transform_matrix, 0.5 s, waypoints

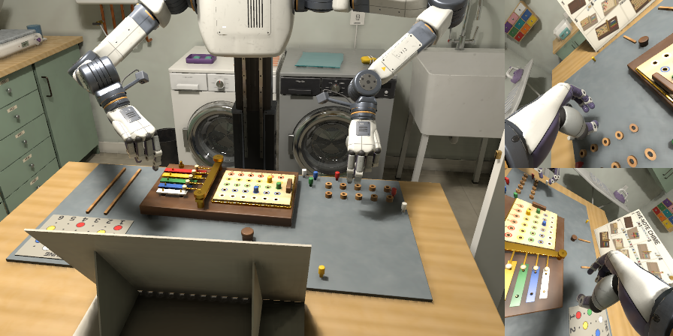R 559 -181 1022, 0 1 -100, 54 84 0, 30, tips 15 16 124, 15 77 125, 6 44 74, -10 40 66, -22 39 59. L 464 314 956, 0 0 -100, -100 3 0, 24, tips 15 -27 125, 24 -66 125, 6 -67 125, -10 -41 66, -21 -39 60. Base. Camera 1418 181 1490, -87 -11 -48, -12 99 -2
right matrix: -0.843 0.537 -0.001 0.559 0.537 0.843 0.006 -0.181 0.004 0.004 -1.000 1.022; gripper: 0.030; thumb: 0.015 0.016 0.124; index: 0.015 0.077 0.125; middle: 0.006 0.044 0.074; ring: -0.010 0.040 0.066; little: -0.022 0.039 0.059
left matrix: -0.030 -1.000 0.001 0.464 -1.000 0.030 -0.002 0.314 0.001 -0.001 -1.000 0.956; gripper: 0.024; thumb: 0.015 -0.027 0.125; index: 0.024 -0.066 0.125; middle: 0.006 -0.067 0.125; ring: -0.010 -0.041 0.066; little: -0.021 -0.039 0.060
base: 0.000 0.000 0.000

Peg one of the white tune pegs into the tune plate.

right matrix: -0.844 0.537 -0.001 0.559 0.537 0.844 0.005 -0.181 0.004 0.004 -1.000 1.022; thumb: 0.016 0.016 0.124; index: 0.015 0.078 0.125; middle: 0.006 0.043 0.073; little: -0.021 0.039 0.059
left matrix: -0.029 -1.000 0.001 0.472 -1.000 0.029 -0.001 0.427 0.001 -0.001 -1.000 0.947; middle: 0.006 -0.068 0.125; ring: -0.010 -0.041 0.065
